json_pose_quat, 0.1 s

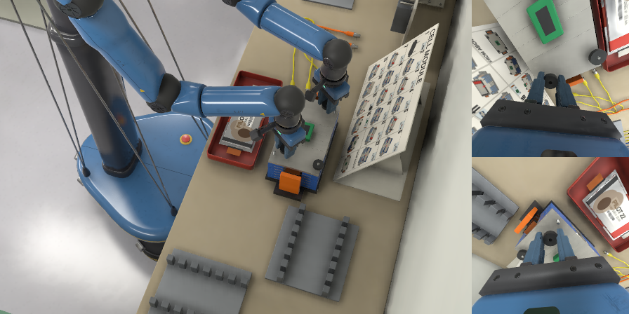R 537 -169 144, 0 0 -100, -81 59 0, 28. L 609 2 142, 0 0 -100, -79 61 1, 26. Base. Camera 704 -1035 1677, -16 46 -87, 95 31 -2
{"right": {"position": [0.537, -0.169, 0.144], "rotation": [0.001, -0.452, 0.892, -0.001], "gripper": 0.028}, "left": {"position": [0.609, 0.002, 0.142], "rotation": [0.001, 0.441, -0.898, -0.002], "gripper": 0.026}, "base": [0.000, 0.000, 0.000]}

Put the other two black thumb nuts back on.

{"right": {"position": [0.532, -0.170, 0.143], "rotation": [-0.001, -0.641, 0.768, 0.000], "gripper": 0.000}, "left": {"position": [0.616, 0.003, 0.142], "rotation": [-0.003, 0.628, -0.779, 0.001], "gripper": 0.000}}
